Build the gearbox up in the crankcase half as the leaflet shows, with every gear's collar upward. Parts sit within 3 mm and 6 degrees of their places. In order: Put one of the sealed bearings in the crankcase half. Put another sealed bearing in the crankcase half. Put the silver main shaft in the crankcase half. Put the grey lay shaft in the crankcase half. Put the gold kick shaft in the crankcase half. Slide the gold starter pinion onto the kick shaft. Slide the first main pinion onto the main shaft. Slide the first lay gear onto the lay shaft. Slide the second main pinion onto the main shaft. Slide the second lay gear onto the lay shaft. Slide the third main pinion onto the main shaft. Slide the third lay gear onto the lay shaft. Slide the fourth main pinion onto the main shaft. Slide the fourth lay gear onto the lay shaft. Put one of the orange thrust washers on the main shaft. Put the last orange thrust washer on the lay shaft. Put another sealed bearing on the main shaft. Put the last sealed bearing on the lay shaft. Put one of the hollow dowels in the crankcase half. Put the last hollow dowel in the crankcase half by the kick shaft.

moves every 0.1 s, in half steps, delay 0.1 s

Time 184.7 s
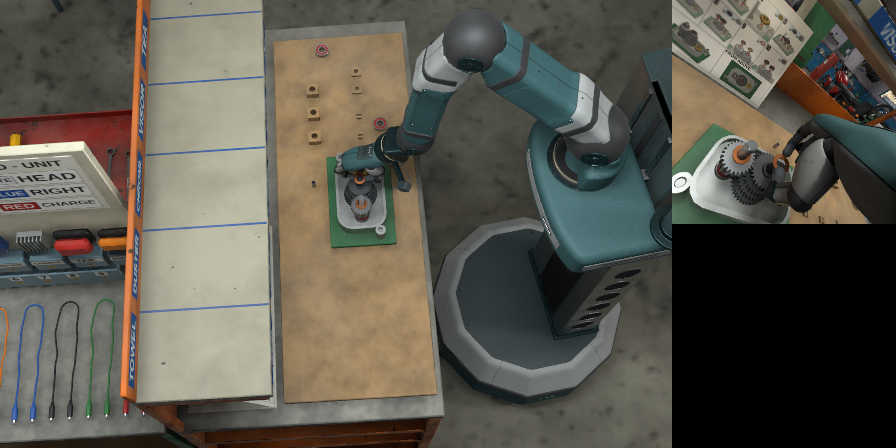C568 R497925447500600500402500518011t518528607i518564608m507544564e545786442

hold
R500500500
hold
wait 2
R500504500
R500510498
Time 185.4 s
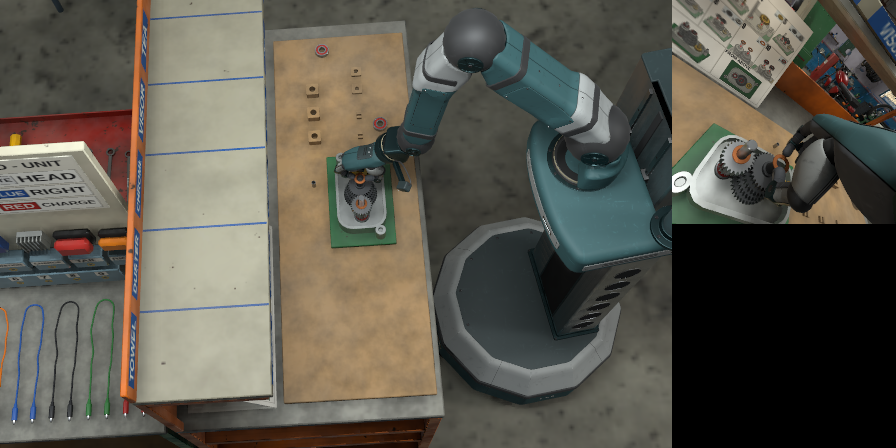C568 R497925448500600500402500518011t518528607i518564608m507544565e545786442

R500512498
R500512500
R500510500
R500510500
R500508500
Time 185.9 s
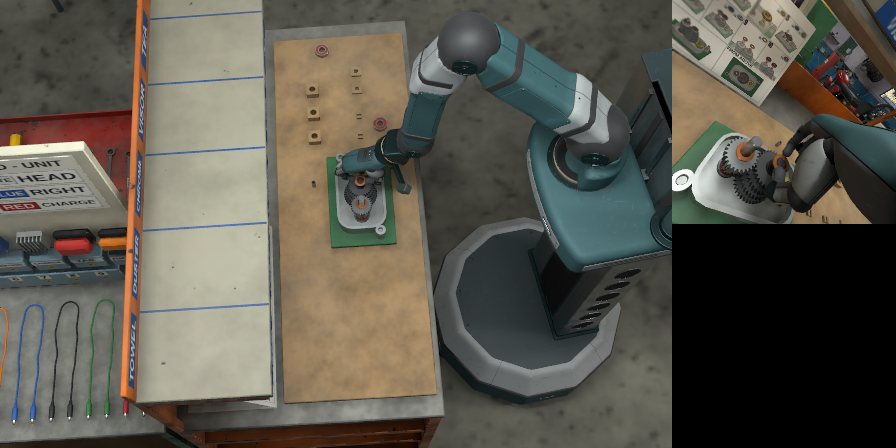C568 R497928447500600500402500518011t518528607i518564608m507544564e543788443

hold
hold
hold
R500504500t499502499i501494498
R500510500
R500514500
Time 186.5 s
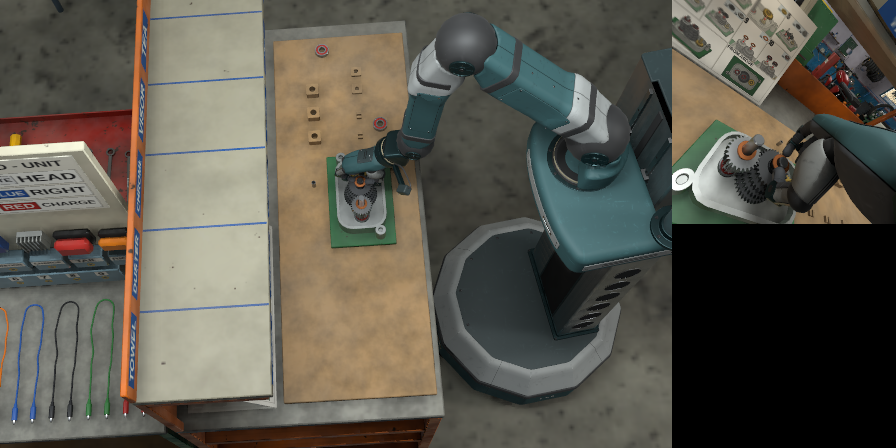C568 R497929447500600500402500518011t518528607i518564608m507544565e542789443

R500512500i500496498
R500508500t500501499i500499499
Rt500499500i500501500
Rt500497500i500504500
Rt500494500i500506500
